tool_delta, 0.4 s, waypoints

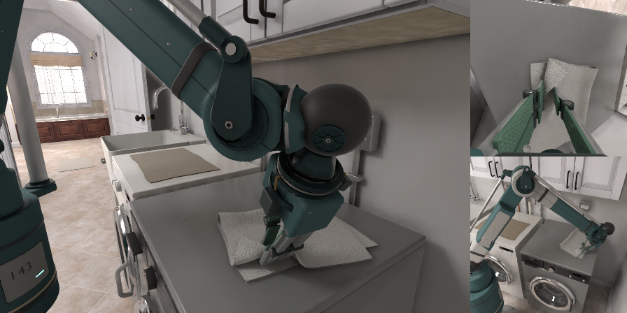R 70 305 439, -14 88 46, -33 -48 81, 23. Camera 1200, 0 26 96, 100 1 0

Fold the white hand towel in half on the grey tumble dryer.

R483484440508487496540
